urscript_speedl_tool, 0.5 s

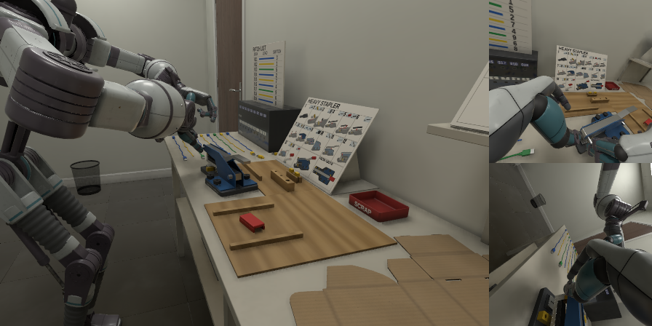R -176 282 1117, 41 80 45, -44 -26 86, 2, tips 22 42 153, 24 73 155, 9 55 80. L -164 194 1214, 21 71 -67, -95 0 -30, 34, tips 21 -20 153, 21 -95 154, 9 -55 93. Camera 385, 0 30 96, 100 0 0

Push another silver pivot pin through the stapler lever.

speedl(in_tool([-0.003, 0.000, 0.002, 0.00, 0.00, 0.00]), a=5) # right
rq_move(255) # right
set_thumb([0.000, -0.005, 0.002]) # right
set_index([0.001, 0.001, 0.002]) # right
set_middle([0.000, -0.003, 0.023]) # right
speedl(in_tool([0.000, 0.000, 0.000, 0.00, 0.00, 0.00]), a=5) # left
rq_move(181) # left
set_thumb([0.000, 0.000, 0.000]) # left
set_index([0.000, 0.000, 0.000]) # left
set_middle([0.000, 0.000, 0.000]) # left
